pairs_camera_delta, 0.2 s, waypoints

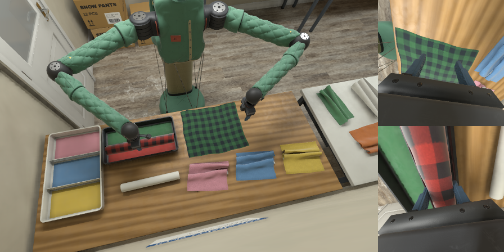R -308 114 1207, 0 43 90, 21 88 -42, 53. L 362 -79 1280, 0 43 90, 21 88 -42, 72. Base. Camera 1272, 1 -43 -90

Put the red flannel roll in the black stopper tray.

R: position x=-15 y=+13 z=+19 rotation rx=-0.1 ry=-0.2 rz=+0.1 grip=-6 | L: position x=+0 y=+0 z=+0 | base forward=+0 left=+0 turn_left=+0.0
